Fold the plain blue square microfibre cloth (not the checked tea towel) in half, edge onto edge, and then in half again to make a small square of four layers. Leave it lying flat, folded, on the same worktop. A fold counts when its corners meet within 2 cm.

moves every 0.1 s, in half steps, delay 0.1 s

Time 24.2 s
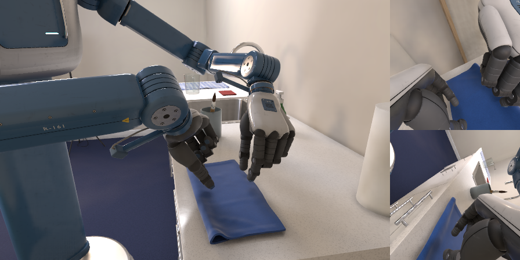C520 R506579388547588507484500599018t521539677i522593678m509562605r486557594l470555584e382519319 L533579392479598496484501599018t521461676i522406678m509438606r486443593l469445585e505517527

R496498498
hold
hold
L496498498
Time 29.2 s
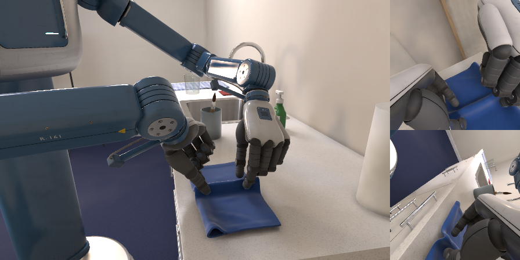C520 R503584388547588508483500599015t521541676i522593678m509562605r486557593l470555584e380521319 L530584392478598496483500599015t521459677i522408678m509438605r486443593l470444585e503520527

R496518502502502500500 L496516498
R498518500 L498518498
R496516500 L498516500
R498510502 L498512498
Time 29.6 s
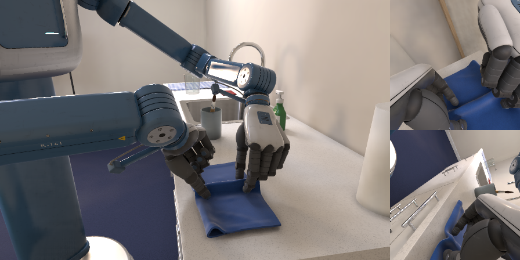C520 R503587388547588508484499599019t521538676i522595678m509562605r486557593l470555584e380523321 L530588392478598497484500599019t521462677i522405678m509438605r486443593l470444585e502521526

R496506500
L496504500
R498504498t501502500i500499500 Lt500498500i499502500
R498504500498500500500t501504499i500497499 Lt500496499i500504499l500500499
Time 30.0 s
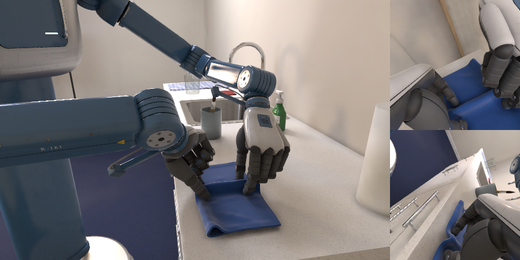C520 R503588388547588508484499599019t520538676i522594678m509562605r486557593l470555584e380523321 L530589392478598496484500599018t522462677i522406678m509438605r486443593l470444585e502521526

Rt502510498i501491498m500500497r500500497l501501497 Lt500492498i500508498m500500496r500500497l500500497
Rt502515496i502485496m500499495r500500496l501501496 Lt500490498i501510498m500501495r500500496l501500496
Rt502514497i502486497r500500496 Li501508498m500500495r500500496l501499496
Rt501510498i501490498m500500495r499500496l501501496 Lt500490498i501509497m500500495r500500496l501499496
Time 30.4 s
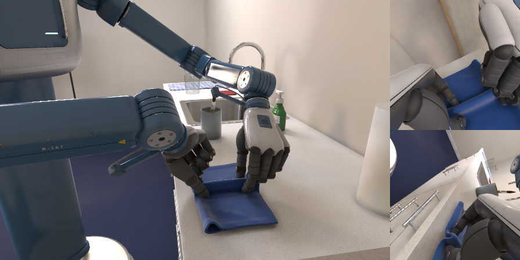C520 R504588388547588508484500599000t522550673i523582675m509561601r486557589l470556581e380523321 L530589392478598496484500599004t522453675i523415676m509439600r486443590l470444581e502521526

R496502498t501507499i501493499m500500495r499500496 Lt500489497i501510497m500500496r500499496l501499497
Rt501508498i501493498m500500496r500501496l500501497 Lm500500496r500499496l500499497
Rt501509498i501491498m500500496r500501496l500501497 Lt500492498i501508498m500500496r500499496l500499497
Rt501509498m500500496r500501496l500501497 Lt500491498i501508498m500500496r500499496l500499497
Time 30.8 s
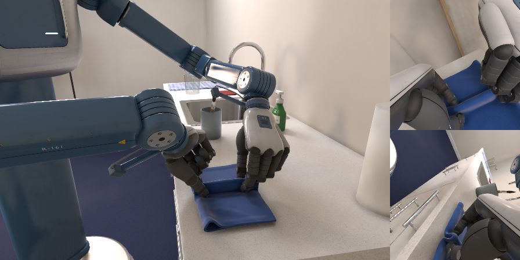C520 R503588388547588508484500599000t521552674i523581676m510562595r486558584l470558577e380523321 L530589392478598496484500599000t523449674i523419675m509438595r486442585l470442576e502521526

R498504498t501510498i501491497m500500496r500501496l500501497 Li501509498m500500496r500499496l500499497
Rt502511497i502490497m500501496l500501497 L498502500t500490497m500499497l500499497
Ri502489497r499502498 Lt500489497i501510497m500499497r499498498
Rt502511497m500502498 Li502511497m500498498
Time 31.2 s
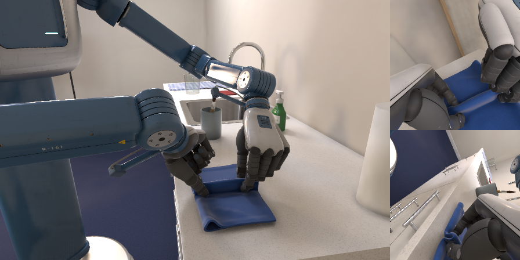C520 R503588388548588508484500599000t521553675i523580676m510563590r486559580l469559573e380523321 L530589392478598496484500599000t523449674i523420676m509437590r486441581l469441573e502521526

Rr499502499 Lr499498499
Rt502512497i502488496 Lt500488497
Lt500487497r500499499
Rt502513496 Li501512496
Lt500487496
Ri502487496 Lt500487496i502513496
hold
hold
Lt500486496
hold
Li502514495
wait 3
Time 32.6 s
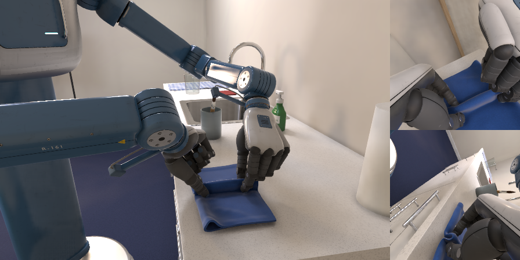C520 R503588388547588508484500599000t521553675i523580677m510564589r485561580l469559572e380523321 L530589392478598496484500599000t522448676i523420677m509436589r486439580l469441572e502521526

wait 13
R498488498 L498484500
R498466496e507482489 L498464498
R499442492494504500500t501514496e510468479 L499442490494504500500t501485495
R499428486488508501500e514456475 L498428478488508501500e515482487
R498424478480512502500 L499424466482514501500
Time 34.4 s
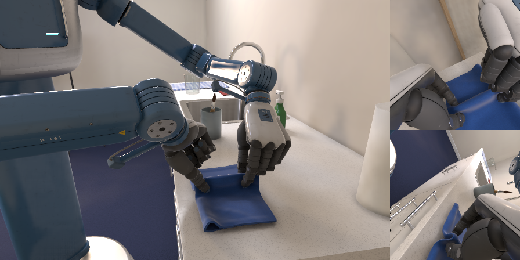C520 R504581387547588505486502599000t521553675i523580677m510564589r485561580l469559572e381517317 L531581390478597494485503599000t522448676i523420677m509436589r486439580l469441572e504519526

R500426470476516504500i502486495 L502426454476518502500
R501430468474518502500 L504432448472518504500
R503434466472518502500 L506436445472518504500
R503438468472518500500t502515495 L504440446472518502500
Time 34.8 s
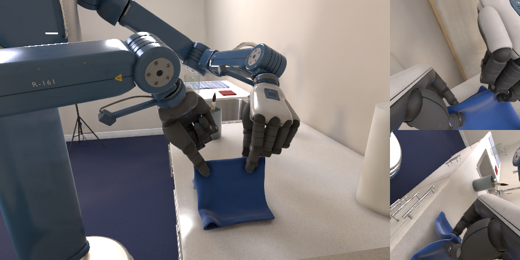C520 R504567380545588485496519598000t521552676i523579677m510564589r485561580l469559572e384506312 L532567380475595481497519598000t523447675i523420677m509436589r486439580l469441572e505519520

R505440467472518500500 L502444446470518500500
R503446466470518498500 L502448448470518498500
R503452468470518498500 L502454448472516498500
R502464472474516498500 L502464452474514498500
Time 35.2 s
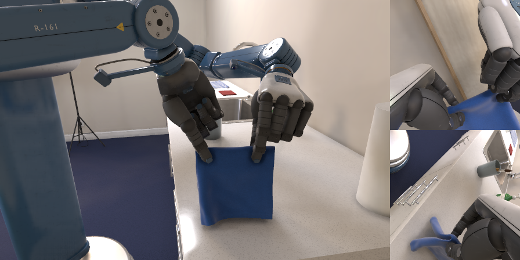C520 R505555371542582462509538592000t521552676i523579677m510564589r485561580l469559572e389497310 L533556368471589466510538592000t523447675i523419677m509436589r486439580l469441572e504522510

R502476478478512498500 L501478460478512498500
R499488484486508499500 L500488478t500487496
R498494494
L496496500
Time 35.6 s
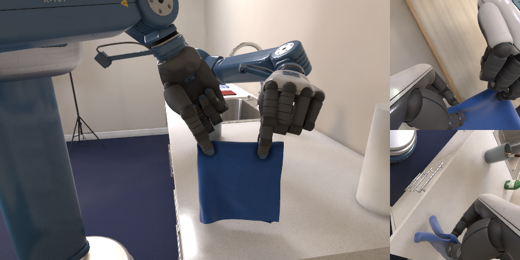C520 R506551366539576449516549585000t521552676i523579676m510564589r485561580l469559572e392494310 L533552361469585457516549586000t523446675i523419677m509436589r486439580l469441572e502524504

L494498500498500500500
hold
hold
hold
